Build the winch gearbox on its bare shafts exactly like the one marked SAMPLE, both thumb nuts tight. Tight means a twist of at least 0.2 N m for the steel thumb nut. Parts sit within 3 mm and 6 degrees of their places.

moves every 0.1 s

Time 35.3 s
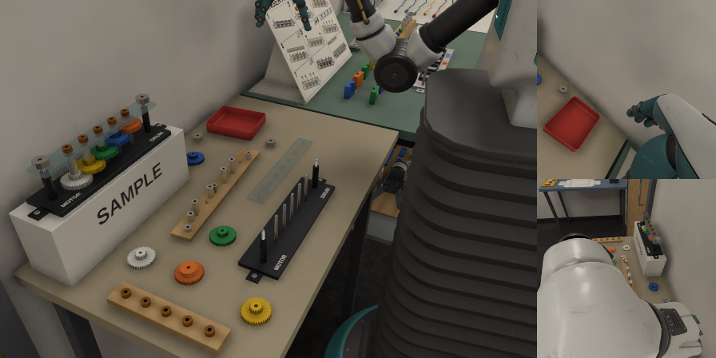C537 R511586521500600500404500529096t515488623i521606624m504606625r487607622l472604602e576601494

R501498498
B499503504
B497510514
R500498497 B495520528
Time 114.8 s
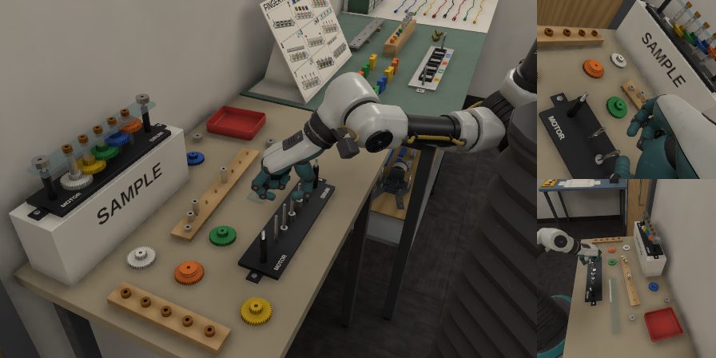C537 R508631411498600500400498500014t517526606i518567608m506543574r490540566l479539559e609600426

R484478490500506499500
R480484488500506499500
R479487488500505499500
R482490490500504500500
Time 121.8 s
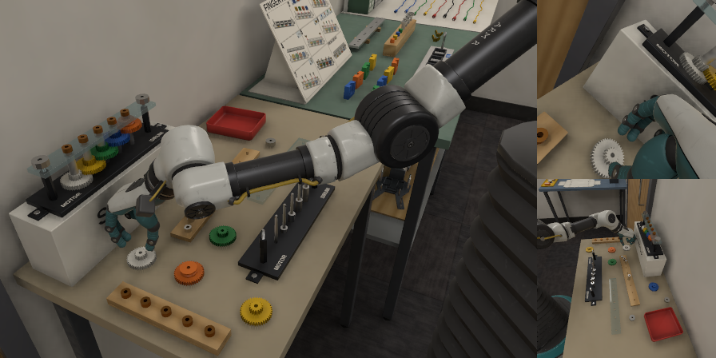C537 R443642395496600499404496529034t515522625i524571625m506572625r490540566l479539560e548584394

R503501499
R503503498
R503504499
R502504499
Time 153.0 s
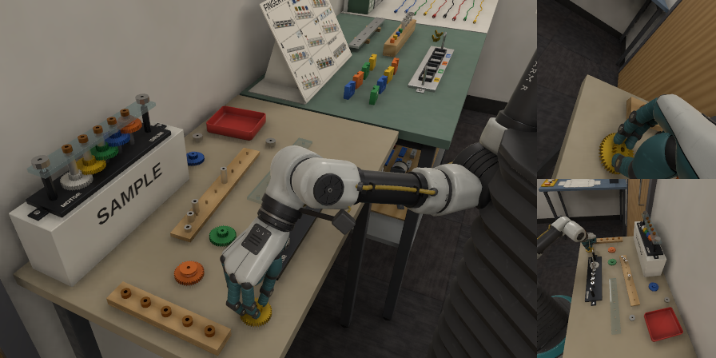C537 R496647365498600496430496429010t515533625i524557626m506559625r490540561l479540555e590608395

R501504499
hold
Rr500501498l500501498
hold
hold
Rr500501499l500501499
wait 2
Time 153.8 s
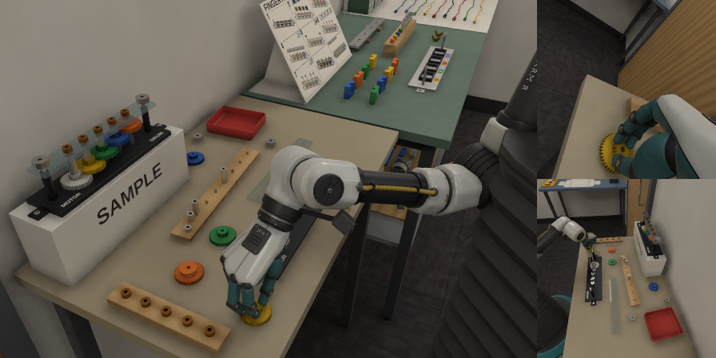C537 R496647365498600496430496429010t515533625i524557626m506559625r490542557l478542551e590608395

R501502499r499501499
R501499499
R500495499
R500490499
R500484500
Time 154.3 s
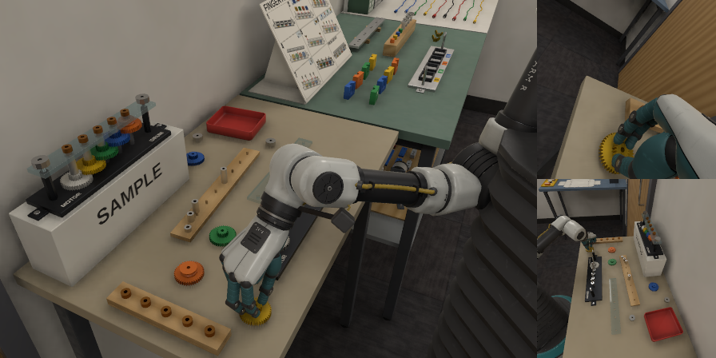C537 R496646365499600496430496429010t515533625i524556626m506559625r490542556l478542551e590608394

R501480500
R501476500
R501475499
R501473499
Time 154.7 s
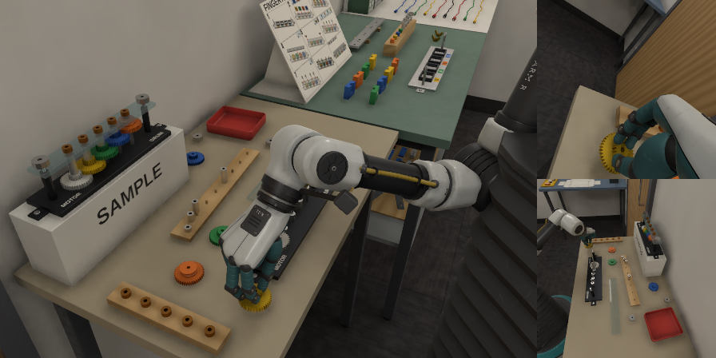C537 R496637365498600496430496429010t515533625i524556626m506559625r490542556l478542551e589608394

R501471500
R502472506
R504475514
R507482523500503500500
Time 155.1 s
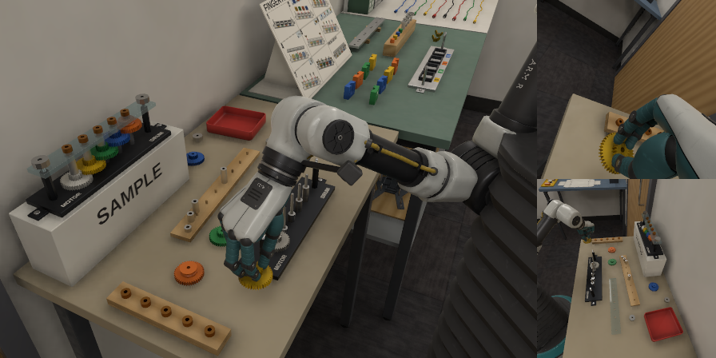C537 R497626368498600496430496429010t515533625i524556626m506559625r490542556l478542551e586607395

R510489529500508500500
R511495532500513499500
R511498532500516499500
R510499532500518500500
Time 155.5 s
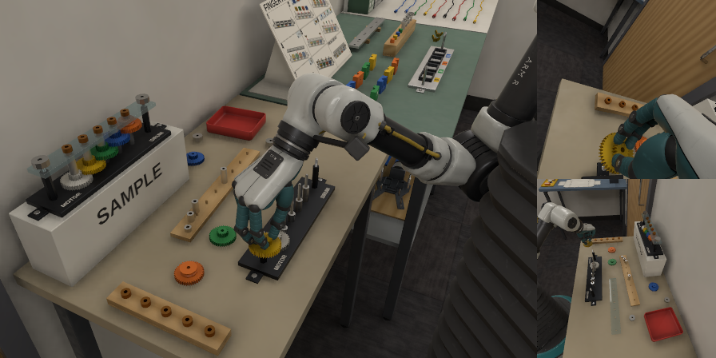C537 R501624381498600496419496441010t515533625i524556626m506559625r490542556l478542551e591609407

R509499531500518500500
R508499530500518500500
R508499529500517500500
R508499528500517500500
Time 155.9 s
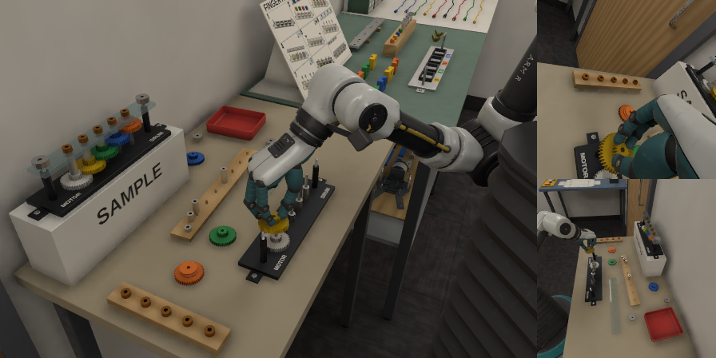C537 R504624394497600496407496464010t515533625i524556626m506559625r490542556l478542551e598610419

R508499527500516500500
R507499525501515500500
R507499524501513500500
R506500521500510500500
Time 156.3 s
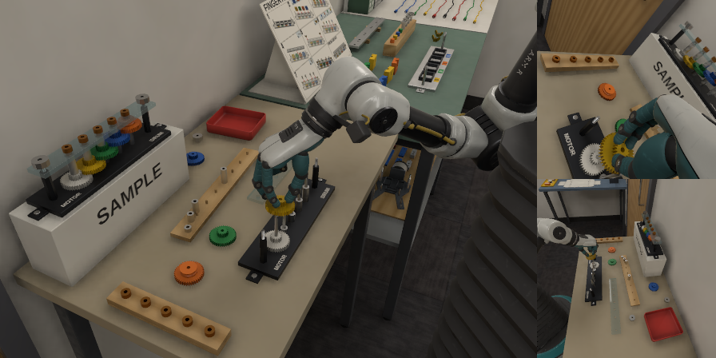C537 R507624405496600497401496485010t515533625i524556626m506559625r490542556l478542551e604608429

R505502517500506500500
R503505511
R502508506
R501507502
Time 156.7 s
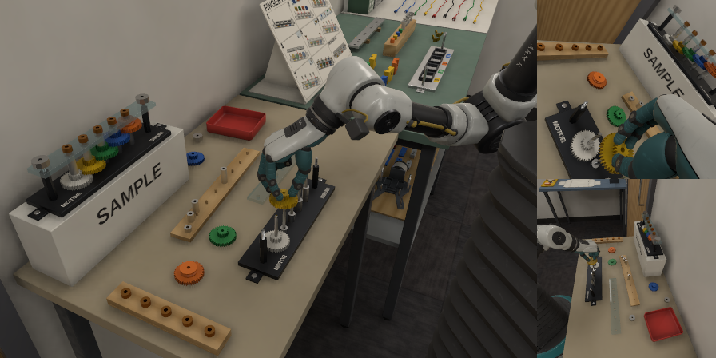C537 R509626411496600497401496490010t515533625i524556625m506559625r490542556l478542551e607605437

R500505499
R500502498
hold
hold
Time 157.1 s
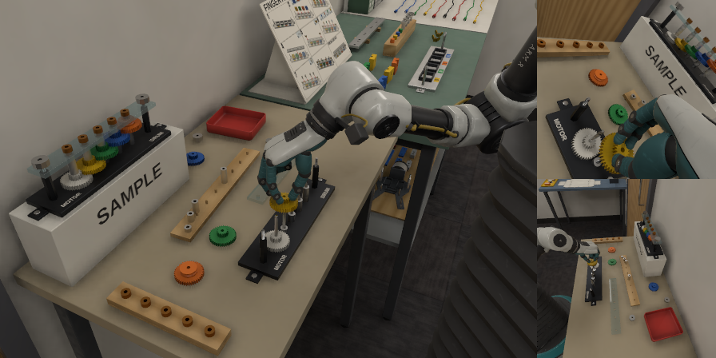C537 R509628411496600497401496490010t515533625i524556625m506559625r490542556l478542551e607606437

hold
hold
R501498498t501510497m500496499
hold
R501499499
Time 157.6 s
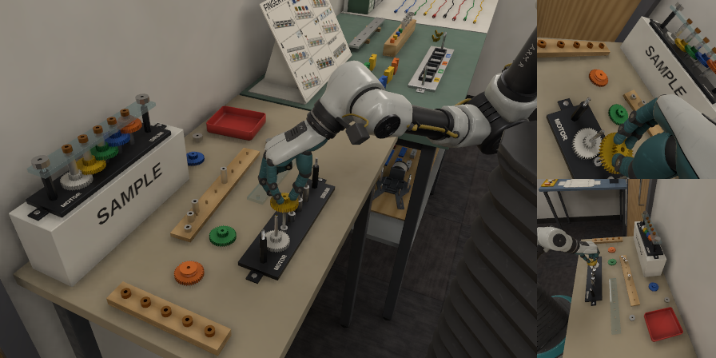C537 R509628410496600497401496490010t515533624i524557626m507560626r490542556l478542551e608606436

R501501499
R501502499t501508498
R501503499t501507498i499496499r500500501
R500503499l500499501
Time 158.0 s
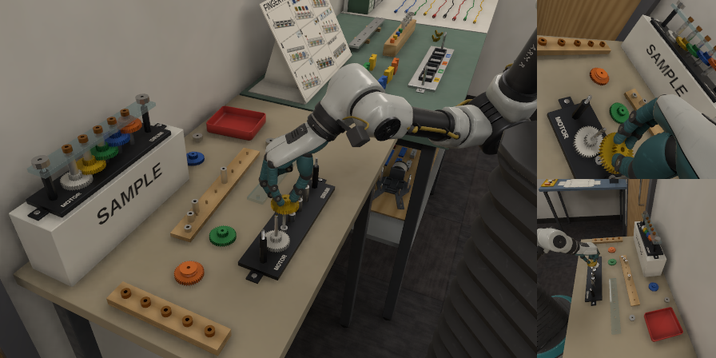C537 R509629411496600497401496490010t516533625i525557626m507560626r490542557l478542551e608606436

R500503499r500500502
R500503498
R500504498
R500504499
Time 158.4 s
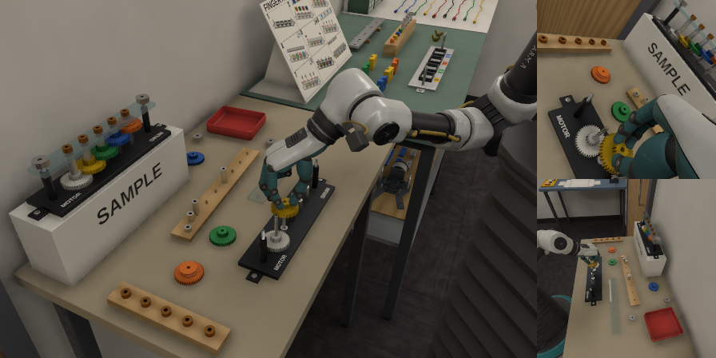C537 R509631410496600497401496490010t516533625i525557626m507559626r490542558l478541552e609606435

R500504499
R500503499500501500500
R500503499
R500503499
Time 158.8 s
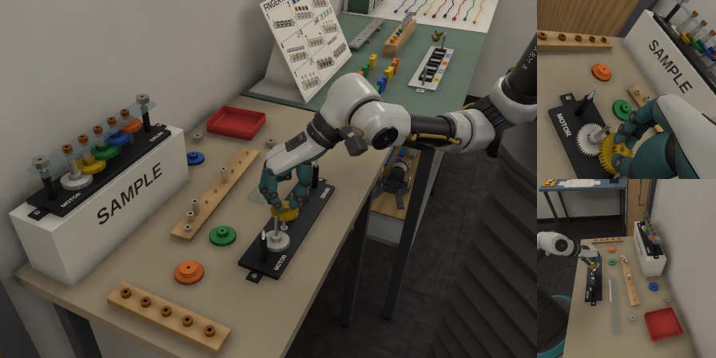C537 R509633411496600497401496491010t516533625i525557626m507559626r490542558l478541552e610606435

R500503499
R500503499
R500503499
R500503499
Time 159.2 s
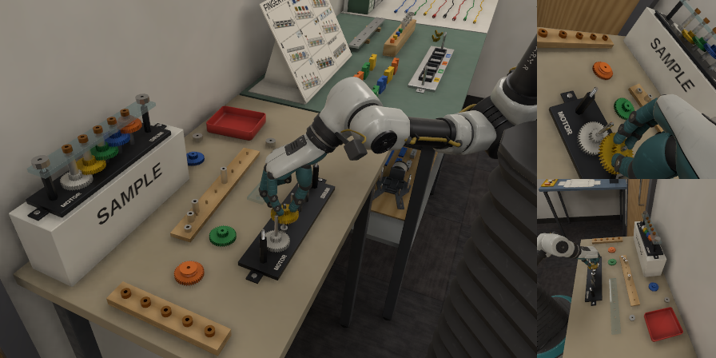C537 R509635411496600497401496491010t516533625i525557626m507559626r490542558l478541552e610607434

R500503499
R499503499
R499504499
R500504499
